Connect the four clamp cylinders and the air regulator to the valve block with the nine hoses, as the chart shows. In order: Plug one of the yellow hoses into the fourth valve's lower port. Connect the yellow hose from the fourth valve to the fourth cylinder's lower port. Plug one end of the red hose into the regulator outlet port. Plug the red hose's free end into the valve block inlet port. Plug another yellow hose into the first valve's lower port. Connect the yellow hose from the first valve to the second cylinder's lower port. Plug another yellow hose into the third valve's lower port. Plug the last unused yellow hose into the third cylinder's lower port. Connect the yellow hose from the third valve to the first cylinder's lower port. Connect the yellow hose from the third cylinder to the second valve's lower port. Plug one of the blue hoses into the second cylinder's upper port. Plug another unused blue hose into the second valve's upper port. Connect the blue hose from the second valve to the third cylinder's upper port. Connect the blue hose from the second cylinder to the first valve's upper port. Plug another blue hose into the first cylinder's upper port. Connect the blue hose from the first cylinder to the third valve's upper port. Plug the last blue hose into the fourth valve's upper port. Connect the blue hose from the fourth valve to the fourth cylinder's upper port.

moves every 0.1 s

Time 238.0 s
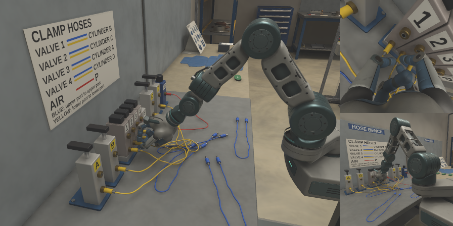C528 R476642447436574520529499596012t500482658i524500658m500513657r523500599e562538419

Rt500495500m500507501
Rt500500501m500503500
Rt500503500
hold
hold
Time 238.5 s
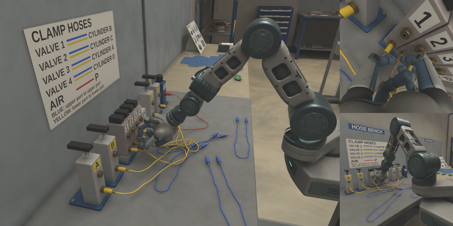C528 R476642447436574520529499596018t500481658i524500658m500518657r523500599e562538419

Rt500501500
Rt500501500
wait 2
R508490498500499500500
R517480497502497498500
R524476498510487493500
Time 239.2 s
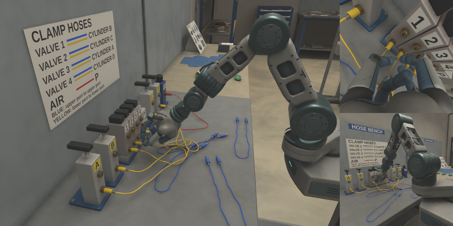C528 R481636446437575519525496597017t500482658i524500658m500518657r523500599e566535418

R526480500518477488500
R523487503521472485500
R520492504522470484500
R518495505521469484500
R517496505520468484500
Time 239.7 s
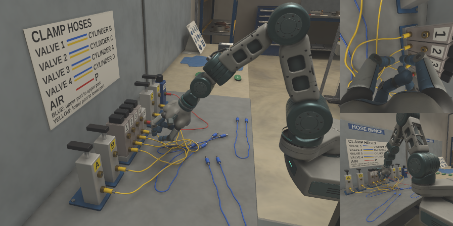C528 R493631447447583519469461587017t500482658i524500658m500518657r523500599e576529416

R517497505519468485500
R516498504517467485500
R515498505516467485500
R515498506516466485500e504499500
R516498505515466485500
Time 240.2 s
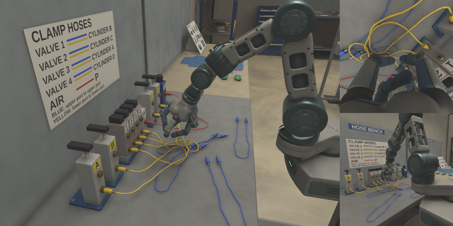C528 R501630450460590517418456536017t500482658i524500658m500518657r523500599e580527417

R516498504514465485500
R515499506513465485500
R515499506512465485500
R515499504511464486500
R516499505510464486500
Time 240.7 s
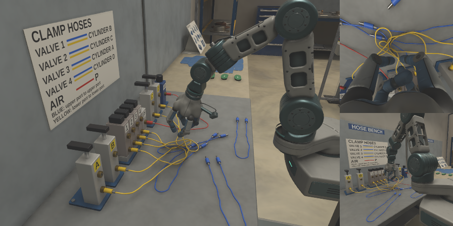C528 R510629452473595516407479469017t500482658i524500658m500518657r523500599e582526418

R516500505508464486500
R516501505507463486500
R515501505506463486500
R515500505506463486500
R515501505505462486500
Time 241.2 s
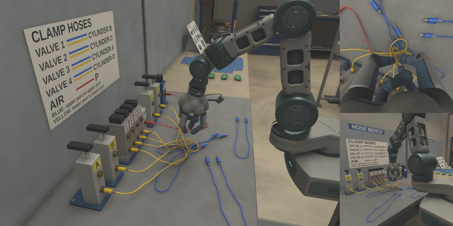C528 R519629455487598515446506416017t500482658i524500658m500518657r523500599e582525422

R516502505503462486500
R516502505502462486500
R515502505501462487500e497500504
R515503504500462487500
R516504505499463487500
